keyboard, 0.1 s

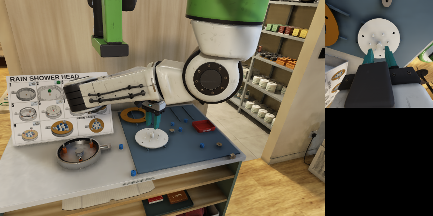R -8 521 819, 0 100 0, 81 0 -58, 34. Base. Camera 1463, 3 47 88, 100 -7 0

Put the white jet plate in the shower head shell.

> a1 f9 s1
